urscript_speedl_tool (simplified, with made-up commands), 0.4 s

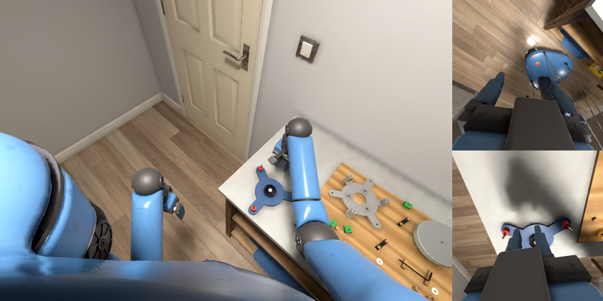R 221 737 421, -1 100 0, 76 1 -65, 29. L -201 726 240, 0 100 0, 95 0 -31, 94. Base. Camera 836, 0 83 56, 100 0 0

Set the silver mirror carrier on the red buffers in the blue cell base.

right: speedl(in_tool([0.075, 0.226, -0.019, 0.00, 0.01, 0.04]), a=5)
right: rq_move(75)
left: speedl(in_tool([0.000, 0.000, 0.000, 0.00, 0.00, 0.00]), a=5)
left: rq_move(0)
set_base([0.000, 0.000, 0.000])
